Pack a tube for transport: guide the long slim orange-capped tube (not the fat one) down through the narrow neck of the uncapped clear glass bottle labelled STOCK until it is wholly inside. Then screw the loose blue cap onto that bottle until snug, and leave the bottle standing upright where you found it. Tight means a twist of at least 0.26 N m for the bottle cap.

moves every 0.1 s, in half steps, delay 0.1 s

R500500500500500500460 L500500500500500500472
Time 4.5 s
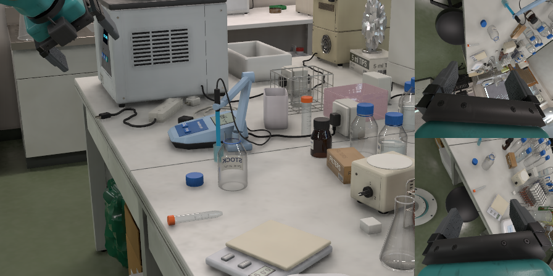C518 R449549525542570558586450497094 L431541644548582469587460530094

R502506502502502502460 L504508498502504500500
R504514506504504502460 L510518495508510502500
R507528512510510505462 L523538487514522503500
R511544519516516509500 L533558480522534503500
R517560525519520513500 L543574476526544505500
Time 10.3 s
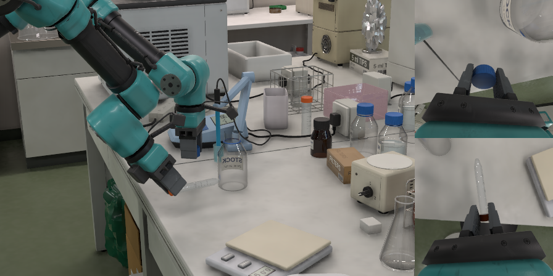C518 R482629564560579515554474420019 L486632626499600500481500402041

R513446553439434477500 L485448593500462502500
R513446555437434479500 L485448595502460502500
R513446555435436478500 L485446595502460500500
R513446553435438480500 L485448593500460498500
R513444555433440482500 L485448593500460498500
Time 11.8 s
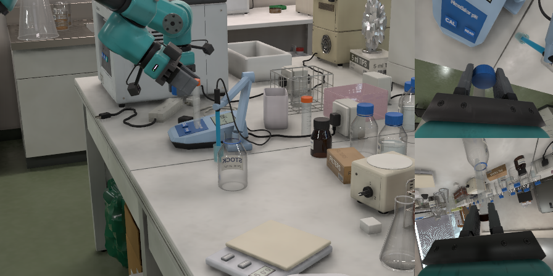C518 R492586606579562497509493599019 L479606672500600500546500411041

R502494506492494500500
hold
R500500500
hold
R506500500
R516502499
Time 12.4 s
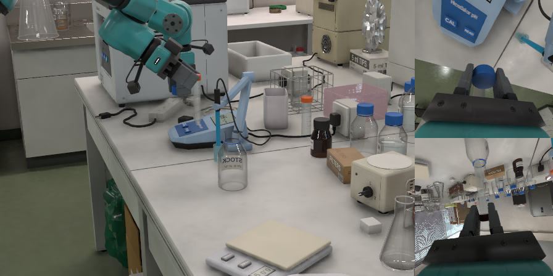C518 R492585608579561496505500600019 L479606672500600500546500411041

R532504496
R548504497
R560506497
R562508497
R554512495
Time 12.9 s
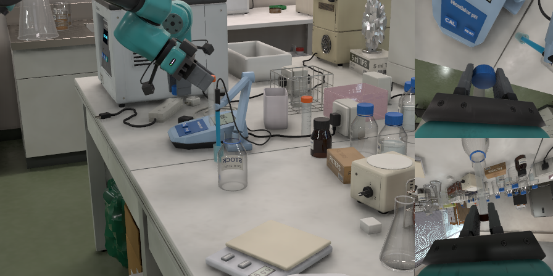C518 R502586607579561496505500600019 L479606672500600500546500411041

R538522496
R522534499
R508548500
R500558500
R500566500
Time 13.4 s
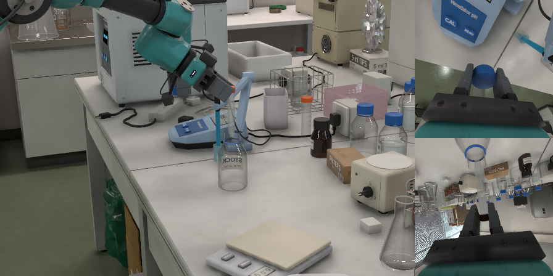C518 R511593606579561496505499600019 L479606672500600500546500411041

R500564500
R498556500
R498538500
R500522500
R500512500
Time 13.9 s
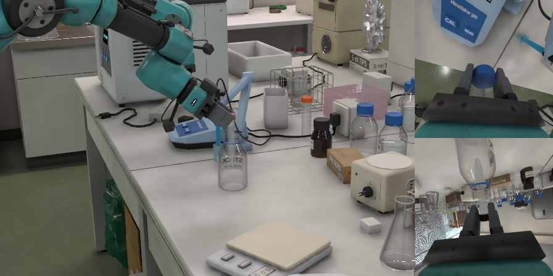C518 R511608606579561496505499600019 L479606672500600500546500411041

hold
hold
hold
R500498500498500500515
hold
R500500500
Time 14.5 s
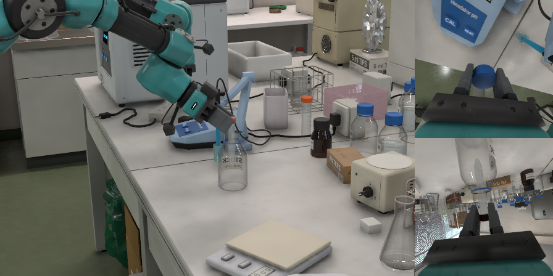C518 R511610606579561496505500600019 L479606672500600500546500411041

hold
hold
hold
R496498500500500500516
R492494502
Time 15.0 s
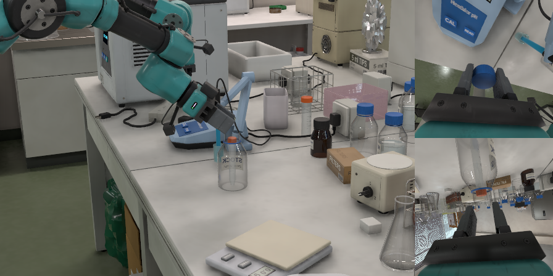C518 R511610606579561496505500600034 L479606672500600500546500411041

R482486501502500500500
R472480500504502500500
R472482500510510497540
R476494499520520493540
R484508497533528490535
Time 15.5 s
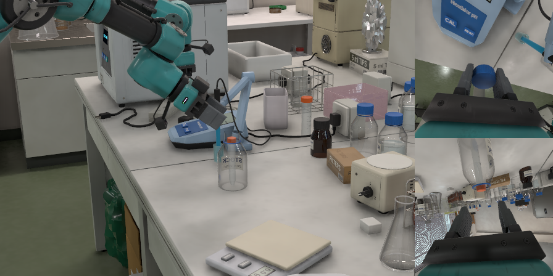C518 R506606606580560496508496600058 L479606672500600500546500411041

R492516498543536486500
R496522496549538483500
R496522494551536483500
R496520496553534483500
R496520498555534481500
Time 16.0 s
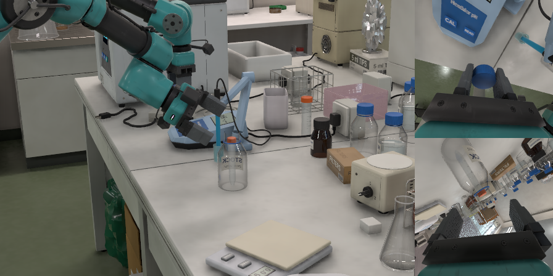C518 R503610605585552493534456583093 L479606672500600500546500411041

R496522498557532481500
R496522496557528481500
R498522496559526481500
R496522498561522481500
R496522498563520483500
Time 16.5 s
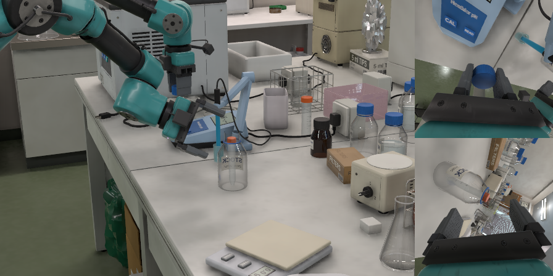C518 R503616604591540492540416537093 L479606672500600500546500411041

R496522498563518483500
R496522498565516486500
R494522498567512488500
R496522498571512488500
R496522500571510490500
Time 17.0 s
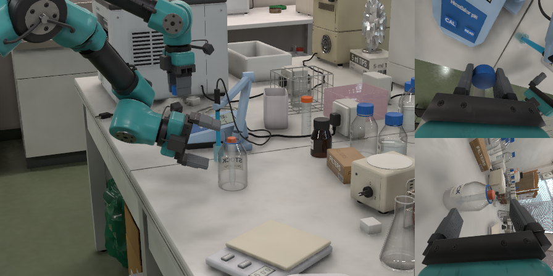C518 R501622604596529499528407475093 L479606672500600500546500411041

R496522500571506492500
R496522498572504494500
R496524498574504496500
R496522498576502498500
R494522500574500502500
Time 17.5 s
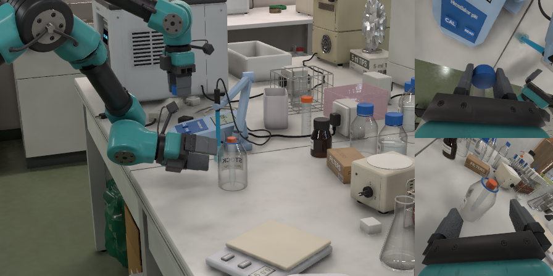C518 R501628604598519509519442421093 L479606672500600500546500411041

R494520500570498504500
R496518500562498503500
R498512500542498502500
R498506500522498501500
hold
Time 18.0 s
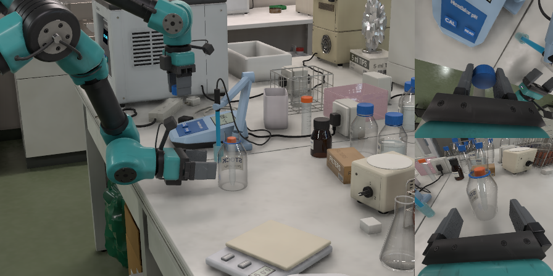C518 R499633603597513520521496402093 L479606672500600500546500411041

R500502500502500500500
hold
hold
R512502503 L507500486500488500500
R524508505 L514500469500474500500
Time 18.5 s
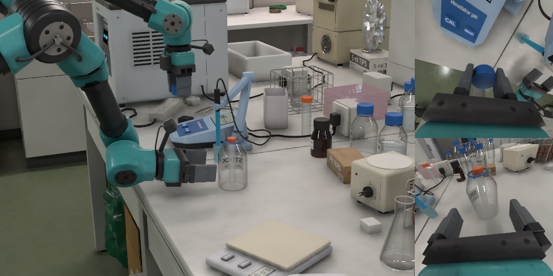C518 R499633603597512521521500402093 L479606672500600500546500411041

R542514508 L527502443500454502500
R553516513 L538502424500436504500
R553514513 L545504412500426504500
R545510510 L545504406502420502500
R530504508 L545504404502418502500
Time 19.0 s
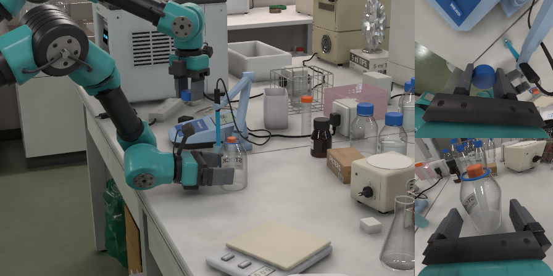C518 R511637606597512521521500402093 L487607656497600500582502442041

R516502505500500502460 L547504402502416502500
R506500502500500500460 L547504404502418500500
R502500500500500500460 L547504404502416498500
R500500500500500500460 L547504404502414498500
R500498500500500500460 L547504406500416496500
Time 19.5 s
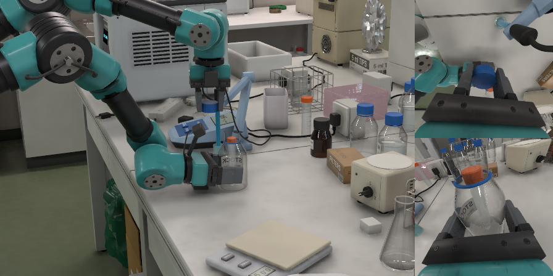C518 R515638607597512521521500402070 L500608630497600500599503516041

R500498500500500500490 L545508412500426496500
R500498500500500500490 L536510426500442496500
R500498500500500500490 L525512449500464498500
L514508473500484498500
L507506490
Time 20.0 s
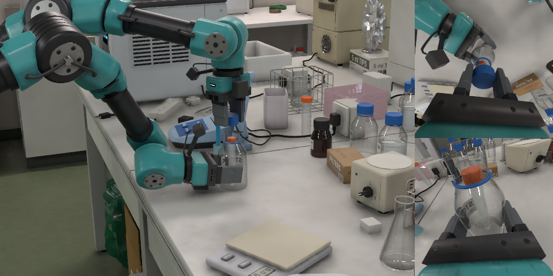C518 R515637607597513521521500402067 L510610609500600500572500569041

R500500500
hold
hold
hold
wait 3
L500504502
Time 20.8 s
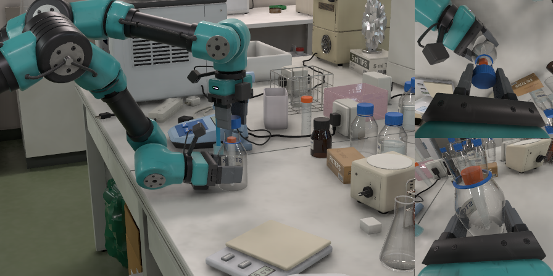C518 R515637607597513521521500402067 L511610607500600500571500570041

L500506502
L500510500
L500512500
L500514500
L500514500
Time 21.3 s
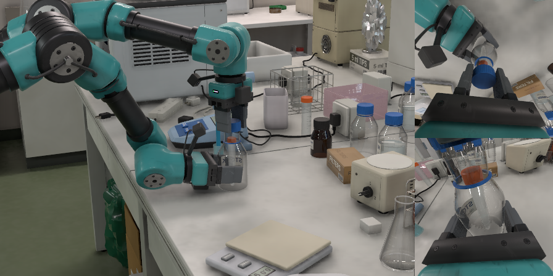C518 R515637607597513521521500402067 L511613608500600500571500570041

L500512500
L500508500
hold
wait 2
L500502500
L500506500
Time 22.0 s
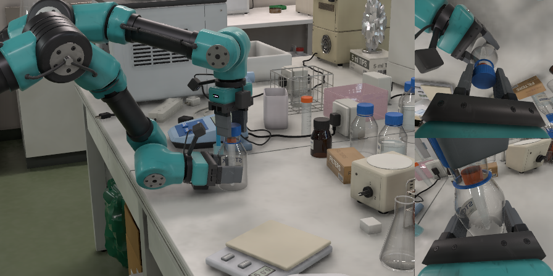C518 R515637607597513521521500402067 L511615608500600500571500570041

L500512500500506500500
L500516500500518500500
L500512500500542500500
L500506500500568500500
L500506500500588500500
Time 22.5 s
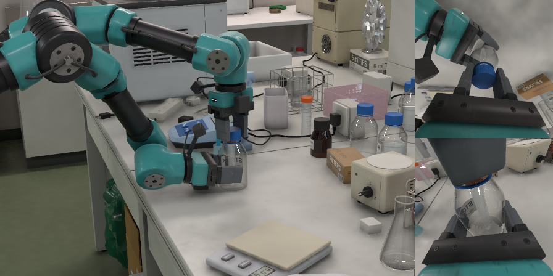C518 R515637607597512521521500402067 L511618608500600500581500558041

L498506498500600500500
L498506498500602500500
L498506500500602500500
L498506500500604500500
L498506500500604500500
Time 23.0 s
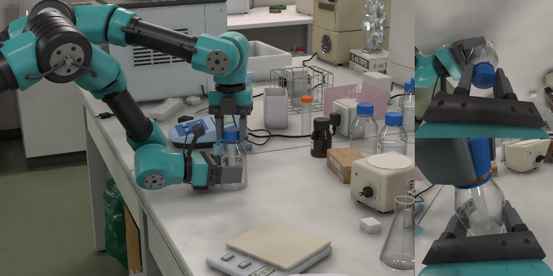C518 R515637607597512521521500402067 L511618608500600500596500472041

L498506500500602500500
L496506500500604500500
L496506500500604500500
L498506502500606500500
L498506502502602500500
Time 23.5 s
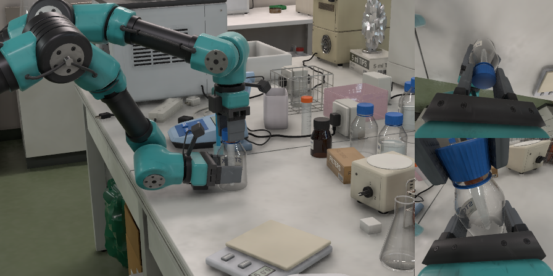C518 R515637607597512521521499402067 L511618608501600500531500405041

L498506502502604500500
R502500498502500502500 L500506502502606500500
L500506502502604500500
L500506502502604500500
L500506502502604500500
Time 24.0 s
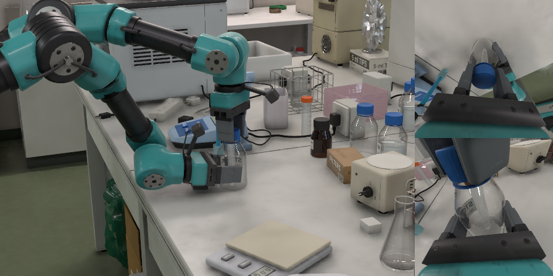C518 R515637607597512521521499402067 L511618608500600500440500420041

L500506502500604500500
L500506502500604500500
L500506502502604498500
L500506502502604498500
L502506502500602500500
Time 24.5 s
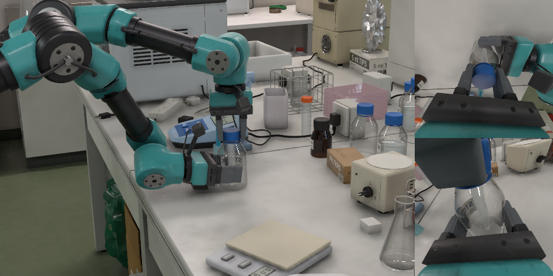C518 R515637607597512521521499402067 L511618608500600500400500505041

L502506502500596500500
L502506502500582498500
L502506502500568498500
L502506502500558498500
L502506502500548498500
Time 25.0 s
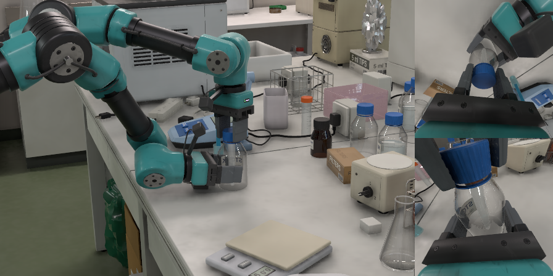C518 R515637607597513520520499402067 L511618608500600500434500575041

L500506502500540500500
L500506502500528500500
L500506500500518500500
hold
hold
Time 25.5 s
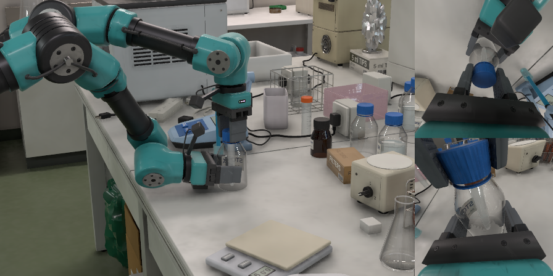C518 R515637607598513517517499401067 L511618608500600500453500588041

hold
R500498502502490500527 L498506502500510500515
L498506502500510500511
L500506500
hold
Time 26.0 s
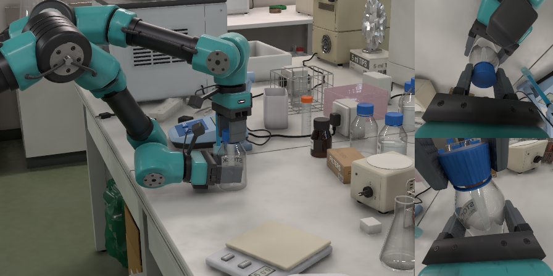C518 R515637607597512519519500402077 L511619608500600500456500590050

hold
hold
R496500498 L500494500
R486498497 L498484500
R470496494 L494468502
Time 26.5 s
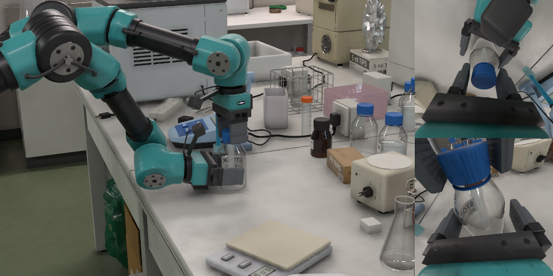C518 R514637607597512521521500402094 L511619608500600500458500591052

R453492489 L490450507
R441486485 L479440519500500500540
R433478484 L464440534500500500540
R435468486 L453444548500500500538
R441456489 L445450555
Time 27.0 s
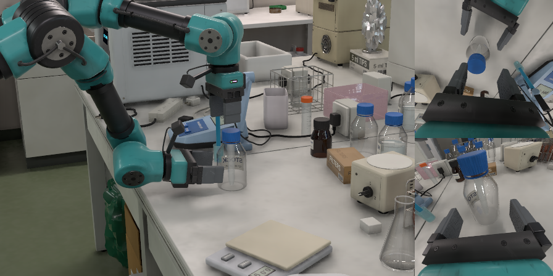C518 R501634604597512522522500402094 L506606612500600500458500591065

R455458490 L451460549
R470468492 L466472534
R486482495 L483486519
L494494508
hold
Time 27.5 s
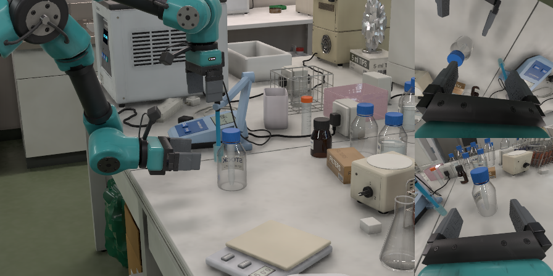C518 R490625602597512522522500402094 L496596623500600500458500591094

R500500500
hold
hold
L500500500
hold
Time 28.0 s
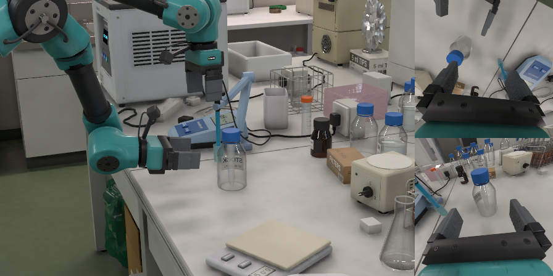C518 R490625602597512521522500402094 L496597623500600500458500591094

hold
hold
hold
hold
hold
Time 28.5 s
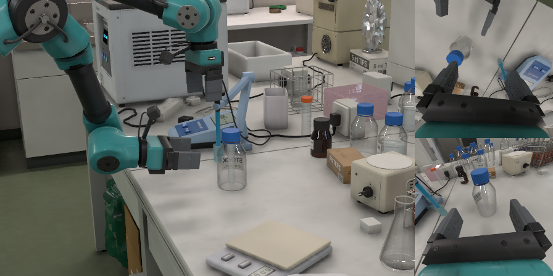C518 R490625602597512521522500402094 L496597623500600500458500591094

done
